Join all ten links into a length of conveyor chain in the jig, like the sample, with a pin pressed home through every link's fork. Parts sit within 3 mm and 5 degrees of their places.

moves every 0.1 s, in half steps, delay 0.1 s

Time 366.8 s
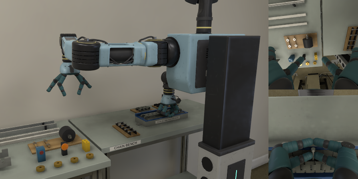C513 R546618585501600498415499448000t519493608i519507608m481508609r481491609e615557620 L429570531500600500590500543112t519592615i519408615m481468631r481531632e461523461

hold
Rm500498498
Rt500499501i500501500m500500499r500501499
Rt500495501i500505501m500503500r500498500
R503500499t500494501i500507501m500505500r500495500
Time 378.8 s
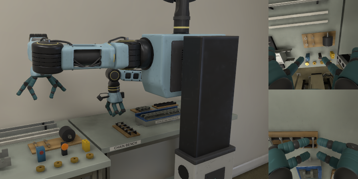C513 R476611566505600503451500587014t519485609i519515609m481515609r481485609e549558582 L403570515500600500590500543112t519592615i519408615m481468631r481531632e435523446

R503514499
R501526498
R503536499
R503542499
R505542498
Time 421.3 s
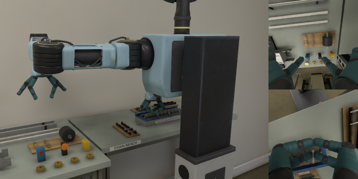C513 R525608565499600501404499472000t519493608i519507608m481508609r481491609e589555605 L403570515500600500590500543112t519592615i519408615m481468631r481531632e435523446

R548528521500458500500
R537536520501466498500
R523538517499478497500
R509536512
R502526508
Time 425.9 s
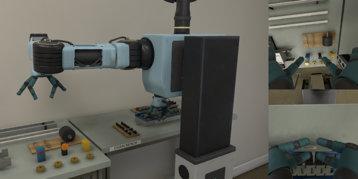C513 R533618572500600499415500448012t519486609i519514609m481514609r481486609e601554606 L403570515500600500590500543112t519592615i519408615m481468631r481531632e435523446

R508500490
hold
hold
hold
R502500501502500501500
R498502504507500504500
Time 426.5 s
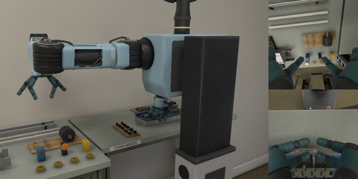C513 R534618569500600500415500447012t519486609i519514609m481514609r481486609e601554606 L403570515500600500590500543112t519592615i519408615m481468631r481531632e435523446

R497504505512500507500
R496506507516500509500
R498506508515500510500
R495506509515500510500
R498506508513500509500
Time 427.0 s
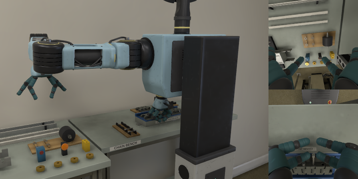C513 R533619571495599509415500447012t519486609i519514609m481514609r481486609e601555605 L403570515500600500590500543112t519592615i519408615m481468631r481531632e435523446

R497504505
R502500501500500500500
R503498499495500497500r500500501
Rm500501501
hold
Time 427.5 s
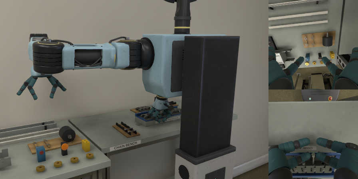C513 R533619571493599511415500447012t519486609i519514609m481514608r481486608e601555605 L403570515500600500590500543112t519592615i519408615m481468631r481531632e435523446

R503500499
Rm500501501
Rt500502500i500497500m500498501r500502501
Rt500505500i500495500m500495501r500505501
R501502503i500495500m500495500r500505500
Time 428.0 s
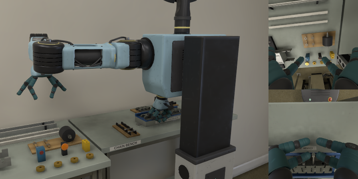C513 R533619571493599511415500447011t519486609i519514609m481514609r481487609e601555605 L403570515500600500590500543112t519592615i519408615m481468631r481531632e435523446

Rt500505500i500495500m500495500r500505500
Rt500505500i500495500m500501500r500499500
Rt500505500i500495500m500501500r500499500
Rt500500499i500499499m500498499r500502499
Rt500500498i500499497m500496498r500504498
Rt500501498i500497497m500494498r500506498
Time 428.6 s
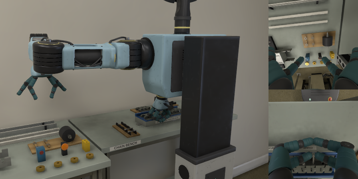C513 R533619571493599511415500447000t519493609i519507610m481510609r481490609e601555605 L403570515500600500590500543112t519592615i519408615m481468631r481531632e435523446

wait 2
R502500501496500498500
R502498501493498496500r500504498
R502496501489498494500
R502494501489498492500
R502494501489498492500m500496498
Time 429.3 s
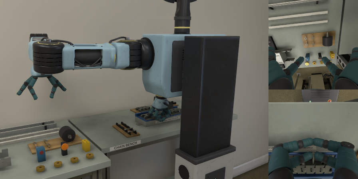C513 R533619571495600507416500447000t519493608i519506608m481509609r481491609e601554605 L403570515500600500590500543112t519592615i519408615m481468631r481531632e435523446

R502494501489498492500
R504496502
hold
R501500503
R500500504
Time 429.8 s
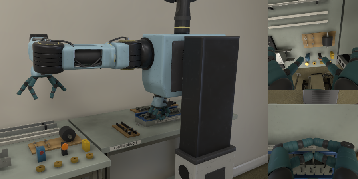C513 R533618572499600501416500446000t519493608i519506608m481508609r481492608e600554606 L403570515500600500590500543112t519592615i519408615m481468631r481531632e435523446

R498500508
R498500508
R497500510
R496500507
R495500509
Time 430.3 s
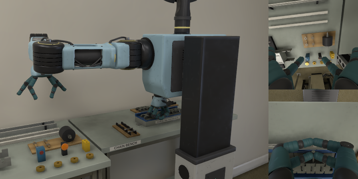C513 R532618573500600501416500446000t519494608i519505608m481508609r481492608e600553606 L403570515500600500590500543112t519592615i519408615m481468631r481531632e435523446

R498500508
R499500506
Rm500498499
hold
hold
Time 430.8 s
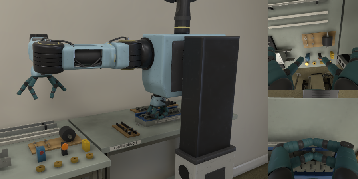C513 R531618574499600501416500446000t519494608i519505608m481506607r481494607e600553606 L403570515500600500590500543112t519592615i519408615m481468631r481531632e435523446

hold
hold
Rt500498500i500502500m500501500r500499500
Rt500494501i500506501m500505501r500495501
Rt500492501i500509501m500508502r500492502
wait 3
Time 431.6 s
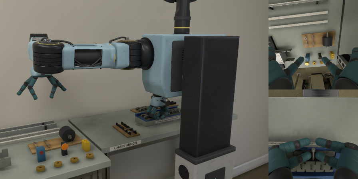C513 R531618574500600501416500446010t519486609i519513609m481513609r481487609e600553606 L403570515500600500590500543112t519592615i519408615m481468631r481531632e435523446

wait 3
R505500496
R507500492
R510500485497502501500
R513500480
R515502476
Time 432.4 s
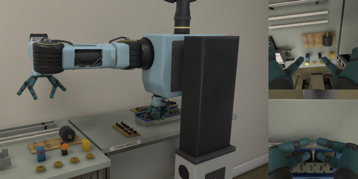C513 R532618573500600501416500446012t519486609i519514609m481514609r481486609e600553606 L403570515500600500590500543112t519592615i519408615m481468631r481531632e435523446

R515502476498502499500
R512502482
R510500485
hold
hold
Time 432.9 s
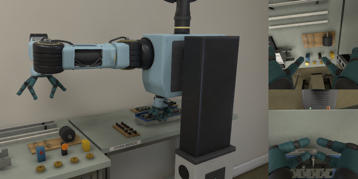C513 R534618569500600500415500447012t519486609i519514609m481514609r481486609e601555605 L403570515500600500590500543112t519592615i519408615m481468631r481531632e435523446

hold
hold
Rt500505500i500495500m500495500r500505500
R504500502
R503502504t500505500m500495500r500505500
R502502505t500505500i500495500m500495500r500505500
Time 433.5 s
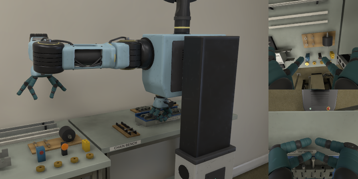C513 R535619569500600499415500447004t519490609i519511609m481511609r481490609e601555605 L403570515500600500590500543112t519592615i519408615m481468631r481531632e435523446

R499500506t500505500i500495500m500495500r500505500
R499498506t500504500i500495500m500495500r500505500
R497498505t500501499i500498499m500497498r500502498
R497498505t500505496i500493494m500492494r500508494
R496498507t500508493i500488490m500487489r500513489
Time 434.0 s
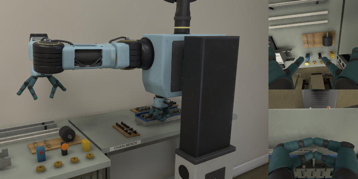C513 R534619570500600499415500447000t519494609i519507609m481506610r481493610e601554605 L403570515500600500590500543112t519592615i519408615m481468631r481531632e435523446

R497498510t500510492i500485487m500485487r500515487
R495498513i500486488
R494500515
R493500517
R494500515
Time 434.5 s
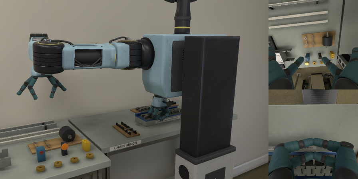C513 R533618572500600499415500447000t519495608i519505608m481505609r481495608e601554606 L403570515500600500590500543112t519592615i519408615m481468631r481531632e435523446

R493498517
R490500518
R489500519
R489500519
R490500522
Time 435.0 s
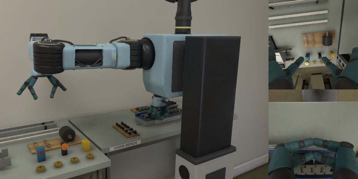C513 R532618573500600500415500447000t519495608i519505608m481505609r481495608e600554606 L404569514500600500590500543112t519592615i519408615m481468631r481531632e435523446

R489502519
R491502516
R492500514
R495500513
R495500513
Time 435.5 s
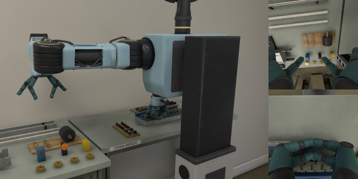C513 R531618575500600500415500447000t519495608i519505608m481505609r481495608e600553606 L404569515500600500590500543112t519592615i519408615m481468631r481531632e435523446

R495500513
R493500512
R493500512
hold
R494502515
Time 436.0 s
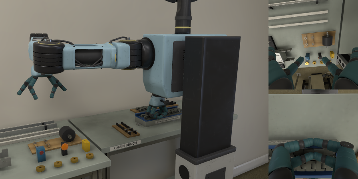C513 R530618576500600500415500447000t519495608i519505608m481505609r481495608e600553606 L404569514500600500590500543112t519592615i519408615m481468631r481531632e435523446

hold
R496502511
R498502508
R501502503
R503500499
R505500496
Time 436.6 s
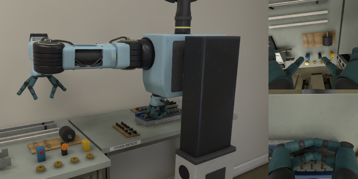C513 R530618576499600500415500447000t519495608i519505608m481505609r481495608e600553606 L404569514500600500590500543112t519592615i519408615m481468631r481531632e435523446

R507498492
R508496489
R509494487
R510494485
R510496490
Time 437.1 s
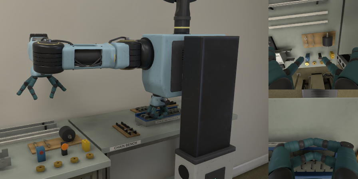C513 R531618574500600500415500447000t519495608i519505608m481505609r481495608e600554606 L403570515500600500590500543112t519592615i519408615m481468631r481531632e435523446

hold
hold
hold
R504496497i500487489
R504492497t500504496i500492493m500491492r500509492
R503482495t500496499i500502498m500502498r500498498
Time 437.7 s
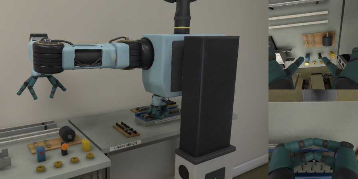C513 R532617573500600500415500447000t519495608i519505608m481505609r481495608e601554606 L403570515500600500590500543112t519592615i519408615m481468631r481531632e435523446

R501474494500502500500t500490501i500509501m500509500r500491500
R495466488500514500500i500510502m500510501r500491501
R489464483500526500500i500508502e477494505
R477468476502538501500r500496501
R469474474502542501500
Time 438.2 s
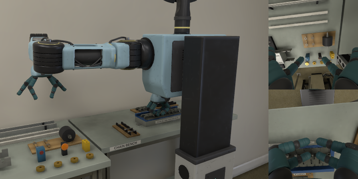C513 R531611571500600500411500455012t519486609i519514609m481514609r481486609e599553606 L403570515500600500590500543112t519592615i519408615m481468631r481531632e435523446

R462480470502544501500
R457486470500546500500
R457490470502546501500
R458492468502546501500
R458492468502544501500
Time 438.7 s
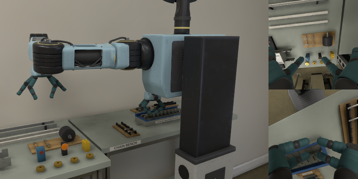C513 R523608565500600501401500484014t519485609i519515609m481515609r481485609e588556605 L403570515500600500590500543112t519592615i519408615m481468631r481531632e435524446

R456494467502544501500
R455496469502544501500
R455498469502546501500
R455498469501546503500
R457500470501546503500
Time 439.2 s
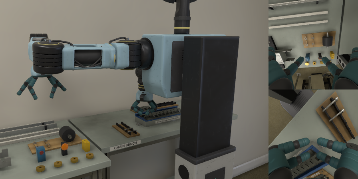C513 R512607558501600502402501521014t519485609i519515609m481515609r481485609e575560600 L403570515500600500590500543112t519592615i519408615m481468631r481531632e435524446

R457500470502544501500
R456500472502544501500e448496474
R455502469502544501500e446486477
R455504469502544501500e449488477
R457506470502544501500e453498470
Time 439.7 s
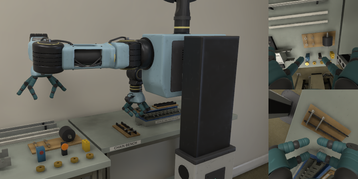C513 R503607552502600503413500550014t519485609i519515609m481515609r481485609e564561594 L403570515500600500590500543112t519592615i519408615m481468631r481531632e435523446

R459506471502546501500
R459510471502546501500
R461516472502546501500
R465526476502544501500
R474534481500542500500
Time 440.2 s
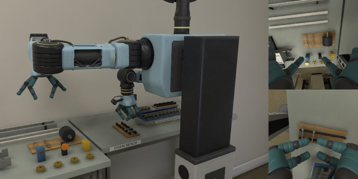C513 R492610545504600503438500578014t519485609i519515609m481515609r481485609e555562586 L403570515500600500590500543112t519592615i519408615m481468631r481531632e435523446

R484542487499530502500
R493546492
R499544497501504503500
R503538499
R503526499
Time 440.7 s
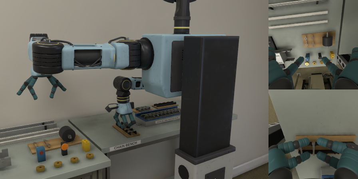C513 R489619543504600503451500587014t519485609i519515609m481515609r481485609e553566580 L403570515500600500590500543112t519592615i519408615m481468631r481531632e435523446

R502516501
hold
R503502499
hold
hold
R503504499
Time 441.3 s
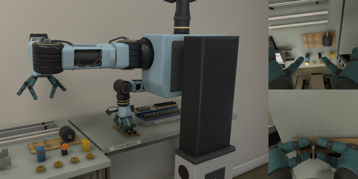C513 R489622543504600503451500587014t519485609i519515609m481515609r481485609e553567579 L403570515500600500590500543112t519592615i519408615m481468631r481531632e435523446

R503508499
R503512499
R503510499
R503506499
hold
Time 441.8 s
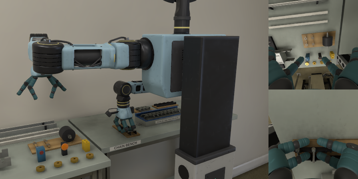C513 R489624543504600503451500587014t519485609i519515609m481515609r481485609e553567579 L403570515500600500590500543112t519592615i519408615m481468631r481531632e435523446

hold
hold
Rt500505500i500495500m500495500r500505500
hold
Rt500505500i500495500m500495500r500505500
Rt500505500i500495500m500495500r500505500
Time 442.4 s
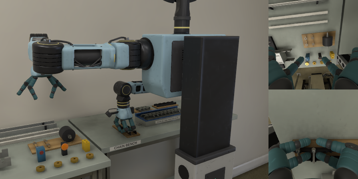C513 R489624543504600503451500587008t519489609i519512609m481512609r481488609e554567579 L403570515500600500590500543112t519592615i519408615m481468631r481531632e435523446

Rt500505500i500495500m500495500r500505500
Rt500505500i500495500m500497500r500505500
Rt500500499i500499499m500498498r500501499
Rt500500499i500498498m500497497r500502498
Rt500500498r500502497
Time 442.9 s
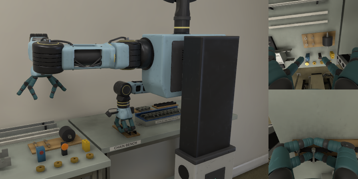C513 R489624543504600503451500587000t519494609i519507610m481509610r481492610e554567579 L403570515500600500590500543112t519592615i519408615m481468631r481531632e435523446

hold
hold
hold
R503496499
R503490499
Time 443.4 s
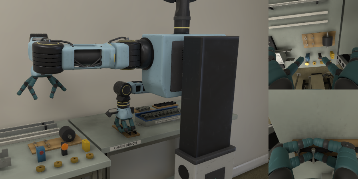C513 R489624543504600503451500587000t519493608i519507609m481509609r481492609e554567579 L403570515500600500590500543112t519592615i519408615m481468631r481531632e435523446

R502480501
R502470501500498500500
R503460499500488500500
R505452498500474500500
R506446501500462500500
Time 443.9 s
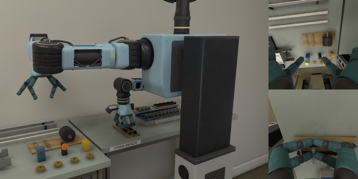C513 R489618543504600503448500585000t519493608i519507609m481509609r481491609e553566580 L403570515500600500590500543112t519592615i519408615m481468631r481531632e435523446

R510444503500456500500e492468523
R519450508500454500500
R531458515498454499500
R540470522498454499500
R547480526498454499500
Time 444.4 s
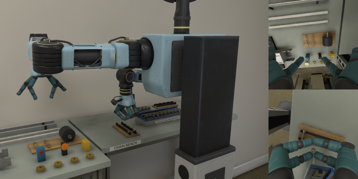C513 R492608545502600504423499564000t519493608i519507609m481509609r481492609e553561585 L403570515500600500590500543112t519592615i519408615m481468631r481531632e435523446

R552490526500454500500
R554496527500454500500
R554498527498452499500
R554500527498452499500
R555502528498452499500
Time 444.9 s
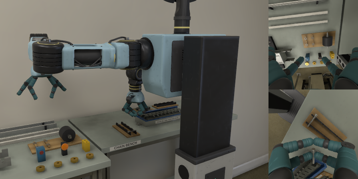C513 R502606551500600503406499534000t519493608i519507609m481509609r481492609e562559594 L403570515500600500590500543112t519592615i519408615m481468631r481531632e435523446

R555502528500454500500
R554504527499454497500
R552504526499454497500
R552506526499454497500
R554506527498454499500
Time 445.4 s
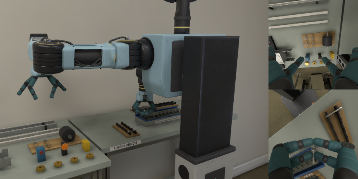C513 R513607557499600502400499499000t519493608i519507609m481509609r481492609e573556601 L403570515500600500590500543112t519592615i519408615m481468631r481531632e435523446

R553510529500454500500
R551512528498454499500
R548516529498454499500e551478519
R545522529499454497500
R537530527500458500500
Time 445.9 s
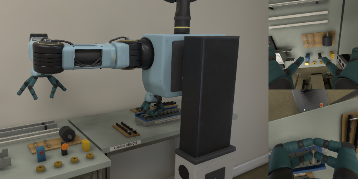C513 R524609563499600501406499465000t519493608i519507609m481509609r481492609e586553606 L403570515500600500590500543112t519592615i519408615m481468631r481531632e435523446

R528538524500464500500
R515538518500478500500
R507534513
R502526508
R500518504
